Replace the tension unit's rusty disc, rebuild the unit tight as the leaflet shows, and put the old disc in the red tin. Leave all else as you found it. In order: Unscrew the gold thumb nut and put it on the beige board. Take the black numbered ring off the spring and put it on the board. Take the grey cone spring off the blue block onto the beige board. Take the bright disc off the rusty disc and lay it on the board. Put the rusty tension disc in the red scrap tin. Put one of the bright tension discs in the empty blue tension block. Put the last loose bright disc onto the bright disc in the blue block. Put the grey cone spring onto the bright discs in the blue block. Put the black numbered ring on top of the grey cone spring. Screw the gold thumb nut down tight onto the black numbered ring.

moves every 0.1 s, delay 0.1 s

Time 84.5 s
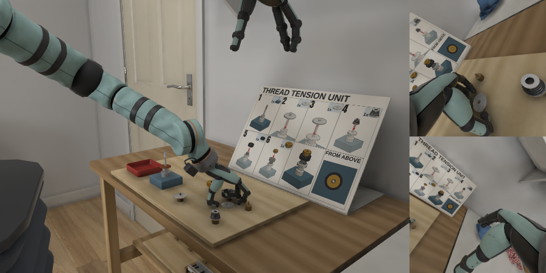C514 R522498388499600500594501534081t513490603i518589604m503589605e498436307 L512591435499600499401499484027t513488591i513433591m505463562e425514452

hold
hold
L499499499t500497500i500505500
hold
Lt499500500i500504500
Li500502500
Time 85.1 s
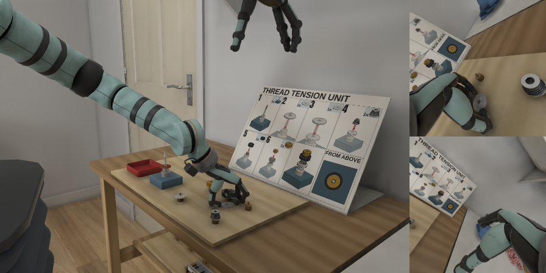C514 R522498388499600500594501534081t513490603i518589604m503589605e498436307 L512591435499600499401499484020t514483590i514439591m505463562e425514452

L499497498t500498499i500503499m500500497
L498495496t501497499i501504499
L499493495t501497499
L499491495t500497500i500503500m500500497
L499491496i500504500
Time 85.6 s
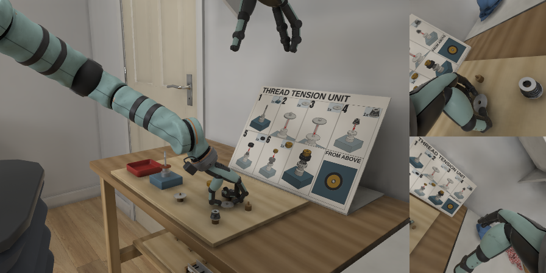C514 R522498388499600500594501534081t513490603i518589604m503589605e498436307 L512589434499600499401498484016t514482590i515442591m505463560e425514453

Lt500497499m500500497
Lt500496499i501505499m500500497
Li501505498
hold
L500496499t500498499i501504498m500499499
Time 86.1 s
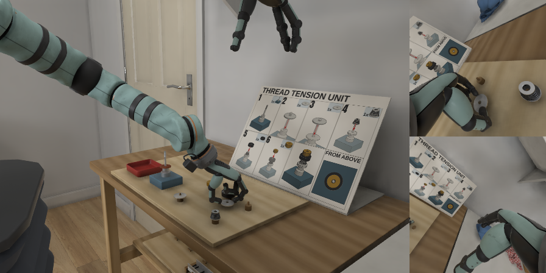C514 R522498388499600500594501534081t513490603i518589604m503589605e498436307 L512588434499600499401498484016t514481591i514442592m505463555e425513453

L500494499
L500491499m500500501
L499487499i500503499
L501486498m500501502
L506488497i500504499
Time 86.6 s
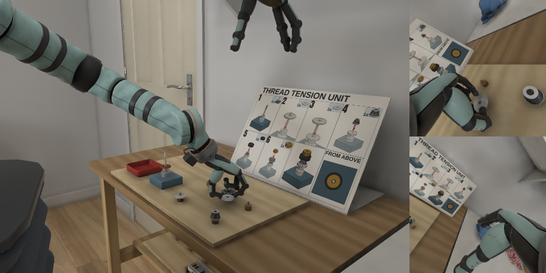C514 R522498388499600500594501534081t513490603i518589604m503589605e498436307 L512584434499600499401499483016t514481591i515442592m505463556e425512454

L511491495
L516494493
L518497493
L518499493501501500500t499499499i500503499m500500501
L514501494
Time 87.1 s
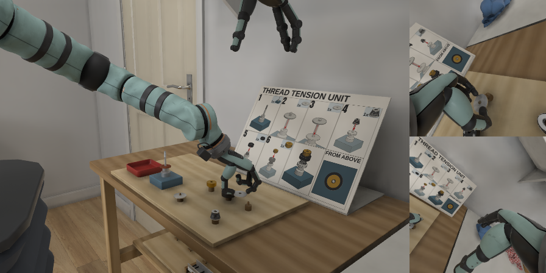C514 R522498388499600500594501534081t513490603i518589604m503589605e498436307 L520581431498600499401498484016t514481591i514442592m505464557e431511452

L509502495m500500502
L505502496
hold
L499499499i501504498
Lm500500499
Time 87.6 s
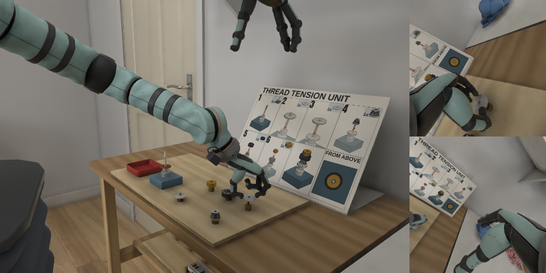C514 R522498388499600500594501534081t513490603i518589604m503589605e498436307 L524583430498600500401498484016t513481591i514442592m505464559e435512448

hold
L499500499t500498499
L499503500t500497499i501505498m500500499
L499504500m500499498
L499504498
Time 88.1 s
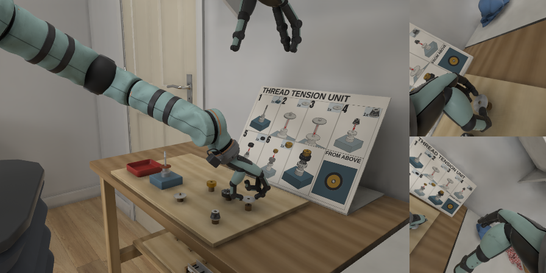C514 R522498388499600500594501534081t513490603i518589604m503589605e498436307 L524584430498600500401498484016t514481591i515442592m505464557e435512447

L499504498
L500504499i500504499m500500499
L500503499
Lt500498499
L499499499m500500501
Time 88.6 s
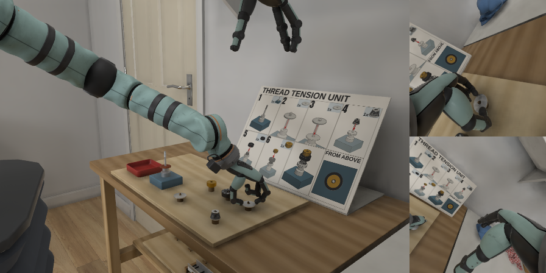C514 R522498388499600500594501534081t513490603i518589604m503589605e498436307 L524587430498600500401498484016t513481591i514442592m505463555e435514446

hold
Li501503499
Lt500499499i500502499
L499499499500501500500t499500500i499500500m500500499
L499494499t500501500i500499500
L499486499t500502500i500498500
L499480499t500504500i500496500m500500501
L498480499t500506500i499493500m500501504
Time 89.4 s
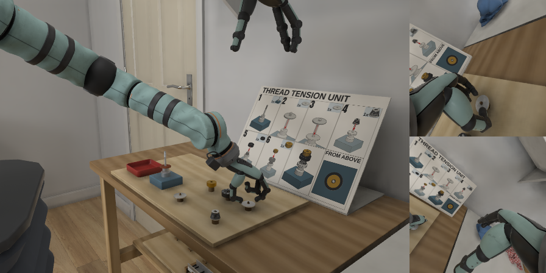C514 R522498388499600500594501534081t513490603i518589604m503589605e498436307 L524585430498600500401498485017t513482591i514441592m505463555e435513447

L498486499m500500505
L499493499m500500505
Lm500500503
Lm500500502
Lt500499500
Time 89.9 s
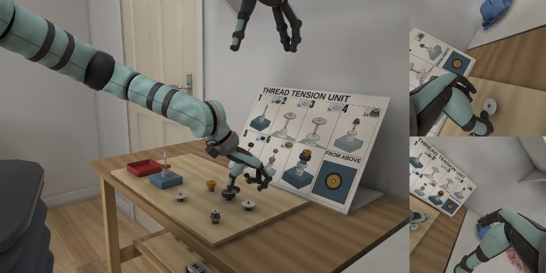C514 R522498388499600500594501534081t513490603i518589604m503589605e498436307 L524579430498600500401498485026t513488591i513435592m505463561e434510449

Lt500500501i500499501m500500501
Lt501503506i500494508m499499510
Lt501511512i502485513m499491528
Lt502519512i504480511m499467540
Lt501520507i506484505m501450533
Lt499512501m501460516
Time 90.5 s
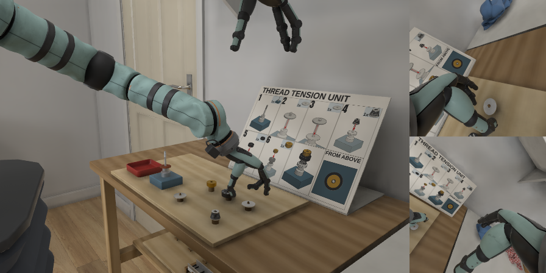C514 R522498388499600500594501534081t513490603i518589604m503589605e498436307 L524579430498600500401498485058t515501604i516415605m504447597e434510449

Lt498506498i503498499m501474502
Lt498502499i502499500m501489499
hold
hold
L496488501500495500500t500490501i500506500m500508500e500494504
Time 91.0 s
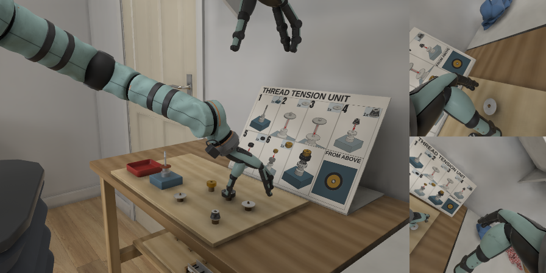C514 R522498388499600500594501534081t513490603i518589604m503589605e498436307 L524579430498600500401498485081t513510603i520412605m506411605e434510449

L492478505500491500500t500484501i500512501m500512500
L482475511500489500500t500484501i500513500m500512500
L472475518500489500500t500487500i500511500m500512500
L467478523500489500500t500493500i500511500m500512500
L464482527500489500500t500493500i500505500m500510500
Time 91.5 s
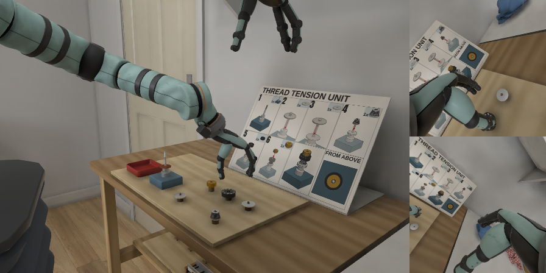C514 R522498388499600500594501534081t513490603i518589604m503589605e498436307 L514568437499600499405499468054t513493604i520427605m506426605e427505456

L463484529500489501500i500505500m500505500
L462486529500489501500t500498500i500501500m499500500
L461488528500489501500t500494500i500503500m500502500e467480515
L461490529500489501500t499500500i500501500m500501500e468479512
L461493530500489500500t500496500i500503500m500503500e468480509
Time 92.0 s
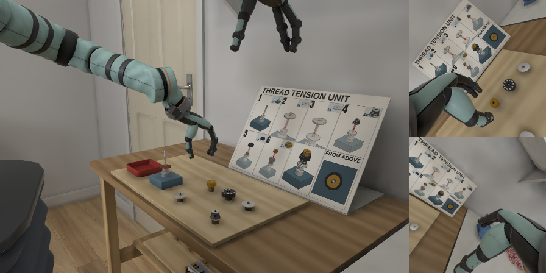C514 R522498388499600500594501534081t513490603i518589604m503589605e498436307 L493561453499600499414499449041t513486604i520433605m505433605e408496466

L462494530500489500500t500501500i500501500m500501500
L463497527500489501500t500501500
L466499524500489501500
L474501518500489501500
L482503511500490500500
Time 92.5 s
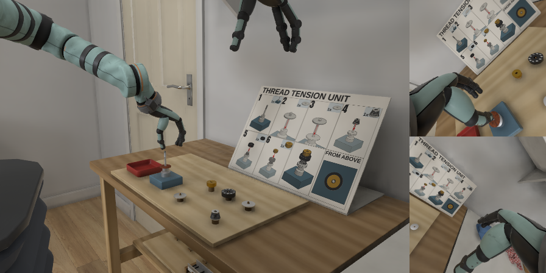C514 R522498388499600500594501534081t513490603i518589604m503589605e498436307 L473560469499600499427499432040t513486604i520435605m505435605e391486470

L490502505500494500500
hold
hold
hold
L500509499
L500520499
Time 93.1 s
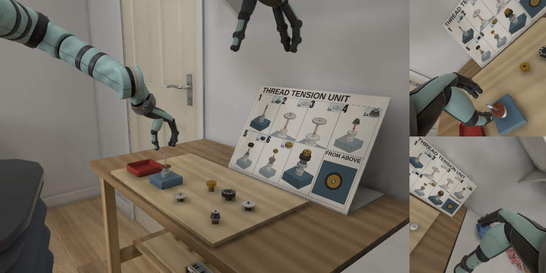C514 R522498388499600500594501534081t513490603i518589604m503589605e498436307 L470561471499600498432498426040t513487604i520435605m505435605e388485470

L500525499
L500526498
L500520498
L499512499501500500500
L498505499
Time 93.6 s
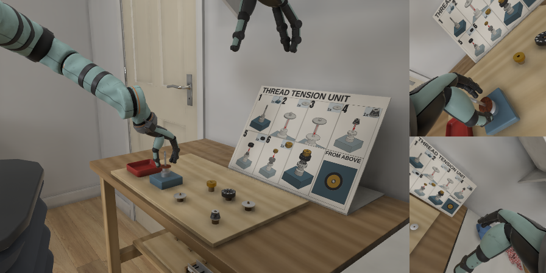C514 R522498388499600500594501534081t513490603i518589604m503589605e498436307 L470574471499600498432498426040t513487604i520435605m505435605e391494468

hold
hold
hold
Lt500495500i500505500m500505500
hold
Li500505500m500505500
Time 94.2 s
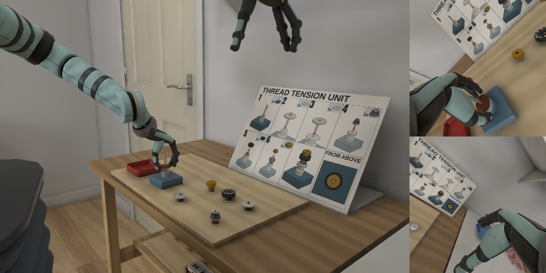C514 R522498388499600500594501534081t513490603i518589604m503589605e498436307 L470576471499600499432498426039t513486604i520435605m505435605e391495468

L500498498t500496500i500505500m500505500
Lt500496500i500505500m500505500
Lt500496500i500505500m500505500
Lt500499500i500501500m500501500
Lt500495499i500502499m500502499
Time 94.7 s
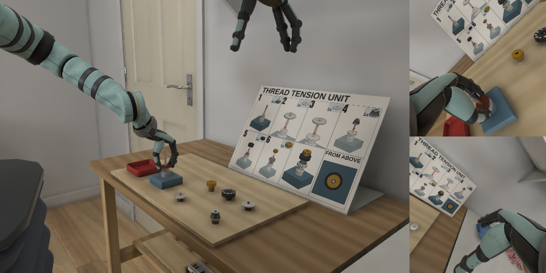C514 R522498388499600500594501534081t513490603i518589604m503589605e498436307 L470576471499600499432499426027t513482605i520442606m505442606e391496468

L499497499t501491498i499504499m500504498
L499494499t501488498i499505499m500505498
L499491499i499505499m500505498
L499488499t501489497i499506498m500506498
L500484499
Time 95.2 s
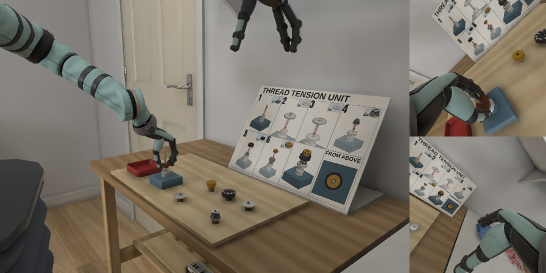C514 R522498388499600500594501534081t513490603i518589604m503589605e498436307 L470574471499600499432498426026t513480605i520443605m505442605e390494468

L499481499
L499477499
L499473498
L493475505
L484483518
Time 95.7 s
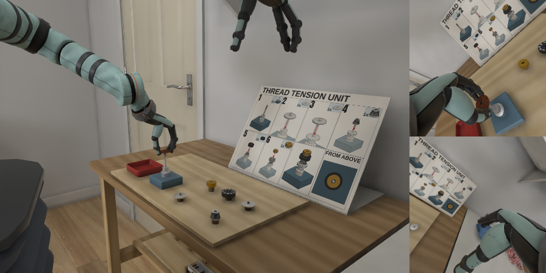C514 R522498388499600500594501534081t513490603i518589604m503589605e498436307 L469564471499600499432499426026t513481604i520443605m505442605e388487470

L477494528
L473502532
L473510532
L474517531e494495499
L477523526e496504499
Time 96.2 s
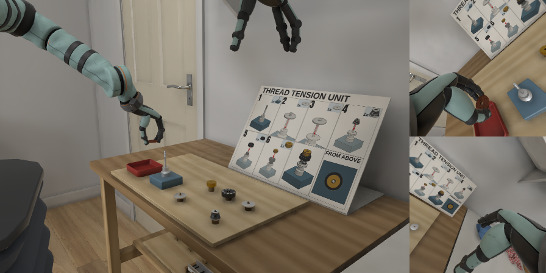C514 R522498388499600500594501534081t513490603i518589604m503589605e498436307 L457562486499600499432498426026t513481604i520443605m505442605e380477469

L482527521e499514500
L488526514e502518500
L495522506500499500500
L498511502
hold
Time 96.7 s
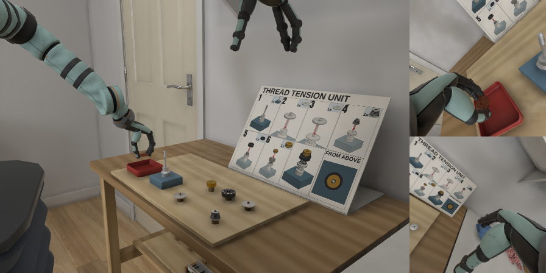C514 R522498388499600500594501534081t513490603i518589604m503589605e498436307 L449577497499600498433498426026t513481604i520443605m505442605e379483469

hold
hold
hold
L500508498
L500517498
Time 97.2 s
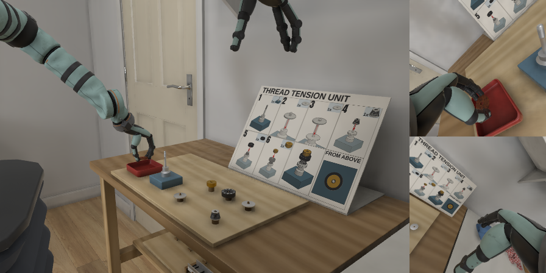C514 R522498388499600500594501534081t513490603i518589604m503589605e498436307 L449579497499600498433498426026t513481604i520443605m505442605e380485469

L499516499
L499511499
L499505499
hold
hold
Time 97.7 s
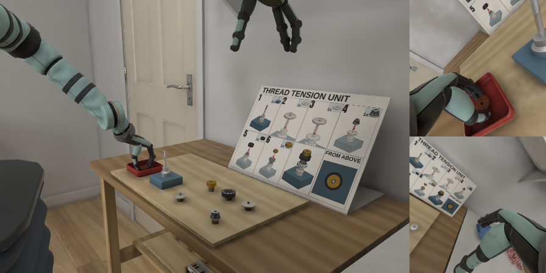C514 R522498388499600500594501534081t513490603i518589604m503589605e498436307 L449586497499600498433498426026t513481604i520443605m505442605e381491468

L500498499501501500500t500492499i500504500m500505499
Lt500497500i500501500m500502500
L499495499500501500500t500501500i500499500m500499500
L499490499t500501500m500498500
L500485499t500502500i500498500m500498500
L500481498t500502500i500497500m500497500
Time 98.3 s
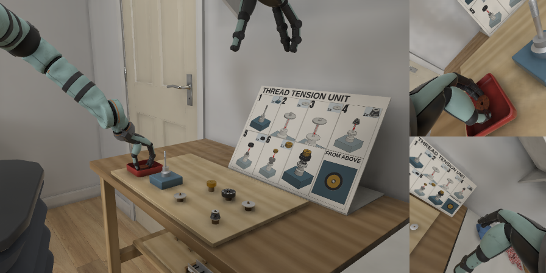C514 R522498388499600500594501534081t513490603i518589604m503589605e498436307 L449585497499600499432498427029t513482604i520442605m505441605e380490468

L501474495t500505500i500494500m500494500
L503467490t500504500
L509464481i500496500
L515465471i500498500
L520470463
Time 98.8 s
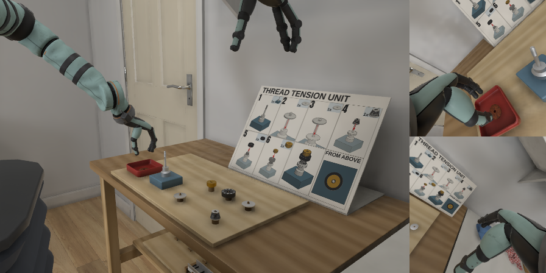C514 R522498388499600500594501534081t513490603i518589604m503589605e498436307 L452570492499600499432499427039t512487604i520436605m505435606e378479469

L524476458i500499500
L526484455
L527490454e522519502
L527497454e528524501
L527503454
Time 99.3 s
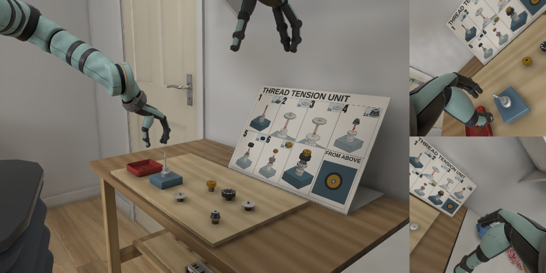C514 R522498388499600500594501534081t513490603i518589604m503589605e498436307 L465559470499600499432499427040t512487604i520435605m505434606e385482470

L525511455
L523519458500499500500
L519529465
L515536472500500499500
L509535482
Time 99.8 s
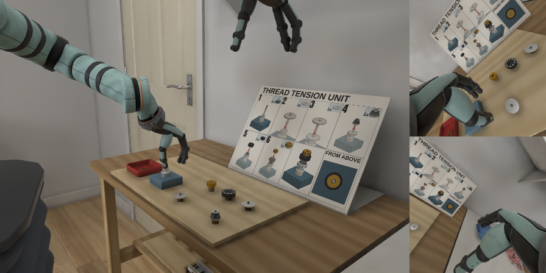C514 R522498388499600500594501534081t513490603i518589604m503589605e498436307 L479568447498600499433498426040t512487604i520435605m505434606e402502466

L503531491e509519489
L500524496
L500515498
L499507499
L499501499
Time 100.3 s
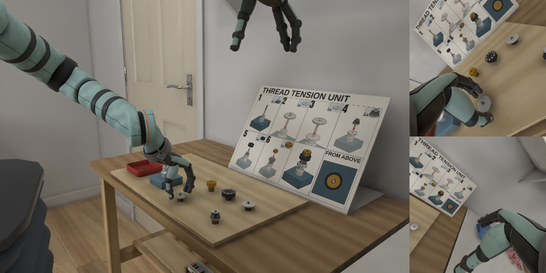C514 R522498388499600500594501534081t513490603i518589604m503589605e498436307 L482584442499600499433498426040t512487604i520435605m505434606e407513460

hold
hold
L500499500
L500499501
hold
hold
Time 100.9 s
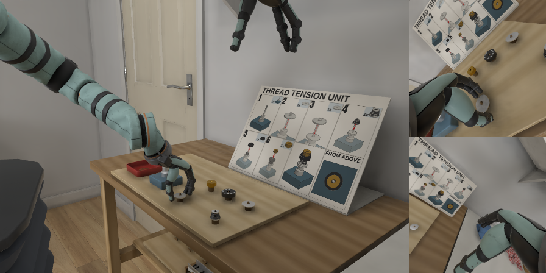C514 R522498388499600500594501534081t513490603i518589604m503589605e498436307 L482585442499600499432498426040t512487604i520435605m505434606e407513460

L499499499
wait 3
Lt500495500i500505500m500506500
hold
Lt500495500i500505500
Lt500495500i500505500m500506500
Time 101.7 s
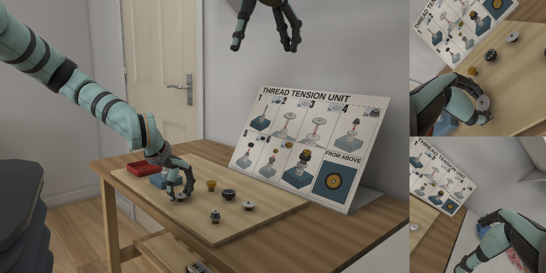C514 R522498388499600500594501534081t513490603i518589604m503589605e498436307 L482585443499600499432499426032t513484604i520439605m505439606e407513460

Lt500496500i500505500m500506500
Lt500499500i500505500m500503500
Lt500501500i500503500m500500499
Lt500495499i500501499m500503498
L500497499t501490498i499502499m500506498
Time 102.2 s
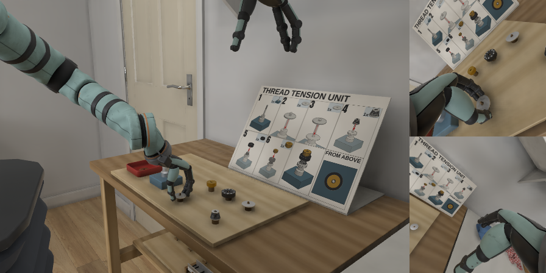C514 R522498388499600500594501534081t513490603i518589604m503589605e498436307 L482585443499600499432499426028t513483605i520443606m505442606e407513460

L500494498m500505499
L499490498
L499486499i500503500
L500481500m500506498
L499476501
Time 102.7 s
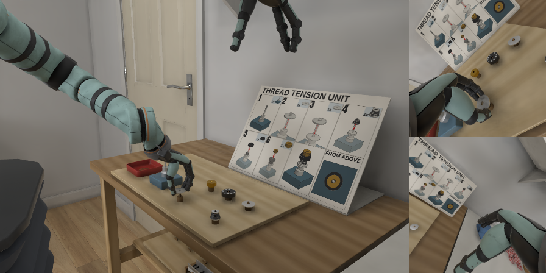C514 R522498388499600500594501534081t513490603i518589604m503589605e498436307 L482581443499600499432499426026t513481604i520442605m505442606e406511461

L496470508i499504499
L492463519
L487464529t500490498e482464515
L483470536t500489498i499505499m500506498e478462513
L482478538e476466509
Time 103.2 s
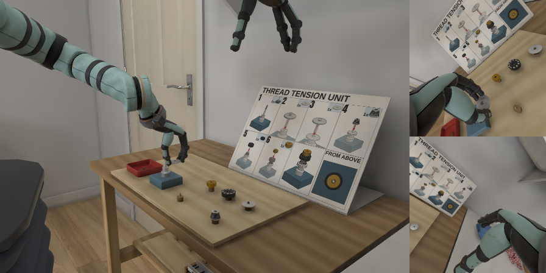C514 R522498388499600500594501534081t513490603i518589604m503589605e498436307 L477564453500600499432499426026t513481604i520443605m506443605e400498467

L482486538
L484495532t501489498
L488504521
L494506512
hold
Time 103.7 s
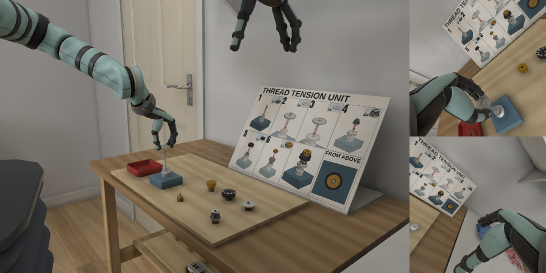C514 R522498388499600500594501534081t513490603i518589604m503589605e498436307 L470561470499600498432498426026t512481604i520443605m506443605e389485470

hold
L499498498
hold
hold
L500501500
L500503501
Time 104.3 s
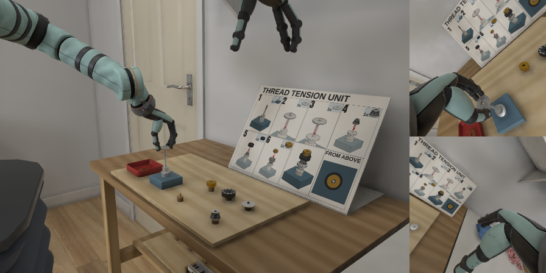C514 R522498388499600500594501534081t513490603i518589604m503589605e498436307 L469562471499600499432499426026t513481604i520443605m506443605e388486470

L500502500
hold
hold
hold
L499499499
L499500499
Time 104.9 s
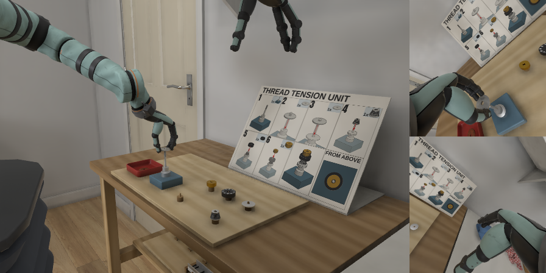C514 R522498388499600500594501534081t513490603i518589604m503589605e498436307 L470563471499600499432499426026t513481604i520443605m506443605e389487470

L500502499
L500504499
L499509499
L499514499
L500517498
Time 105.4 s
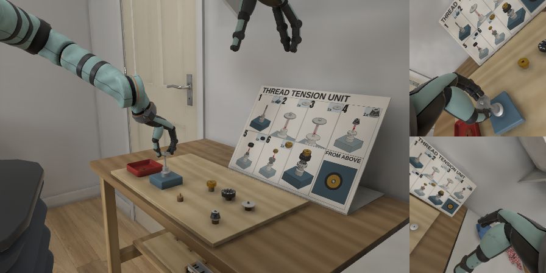C514 R522498388499600500594501534081t513490603i518589604m503589605e498436307 L470568471499600499432498426026t513481605i520443605m506443605e389489469

L500517498
L499514499
L499509499
hold
L499499498
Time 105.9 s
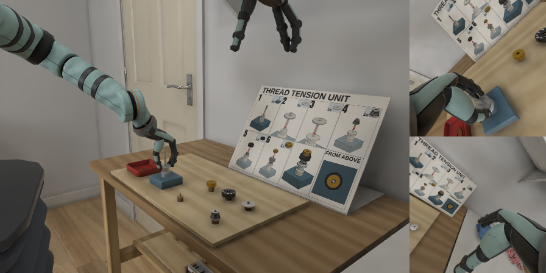C514 R522498388499600500594501534081t513490603i518589604m503589605e498436307 L470576471499600499432498426026t513481605i520443605m506443605e390495468

hold
hold
L500498499t501492498i500504499m499504499
L500498499500501500500t500497500i500501500m500502500
L500496499t500501500i500499500m500499500
L499494499t500501500i500498500m501499500
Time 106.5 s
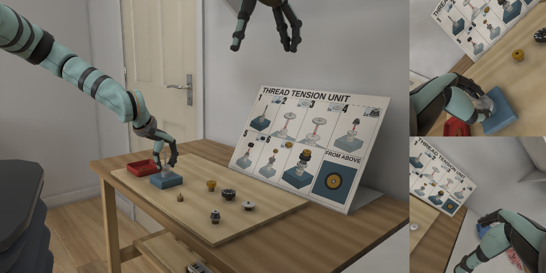C514 R522498388499600500594501534081t513490603i518589604m503589605e498436307 L470576471499600499432498427027t513481605i520443606m505442606e390495468

L499490499t500502500i500498500m500498500
L500487499t500502500i500497500m500497500
L500484498t500505500i500494500m500494500
L500480498i500494500m500494500
L500476499t500503500
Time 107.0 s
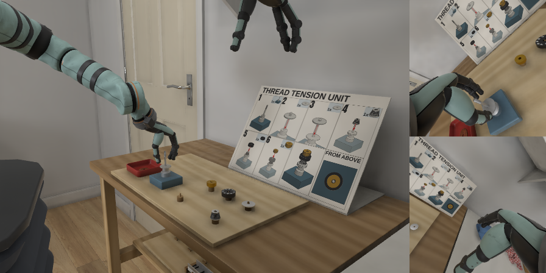C514 R522498388499600500594501534081t513490603i518589604m503589605e498436307 L470570471499600499432499427036t512485605i520437606m506437606e390492469

L502474498
L515481489e513496501
L529490478m500500499
L537497470
L540501467
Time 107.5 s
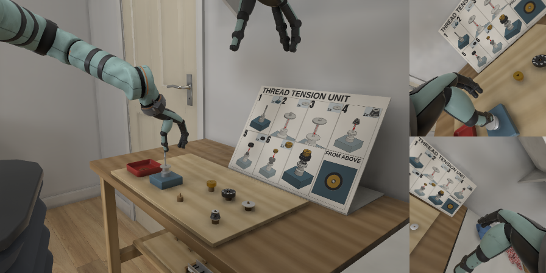C514 R522498388499600500594501534081t513490603i518589604m503589605e498436307 L479561465499600498432498427041t512487605i520434606m506434605e395489469

L540504467
L539506467
L538507468
L538508468
L538511468e542516474
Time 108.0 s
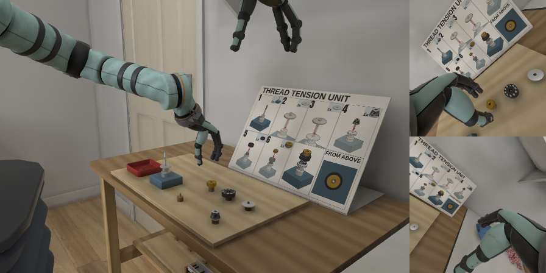C514 R522498388499600500594501534081t513490603i518589604m503589605e498436307 L501565447499600498432498427041t512487605i520434606m506434605e417504462

L537515468500499499500
L535520470
L531524473
L521525481501500499500
L511525489
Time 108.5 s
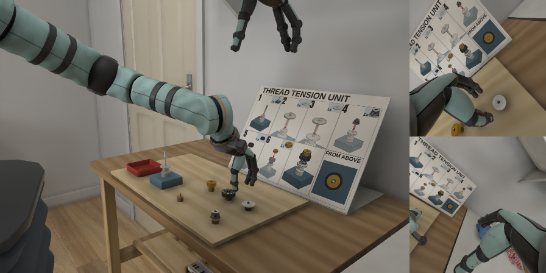C514 R522498388499600500594501534081t513490603i518589604m503589605e498436307 L521576432499600498433498426041t512487605i520434606m506434605e438513445

L504521495
L500516499
L499509500
hold
hold
